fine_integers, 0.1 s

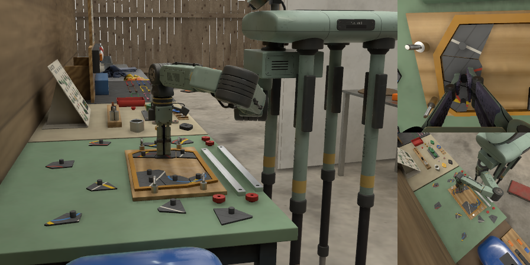R 518 -11 35, 0 0 -100, 2 100 0, 12. Base. Camera 691 1445 428, -19 -96 -22, -98 20 0
51804,-1126,3496,371,31407,22,1154,0,0,0

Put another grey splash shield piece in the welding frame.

51765,-1322,3396,378,31404,17,48,0,-21,-1
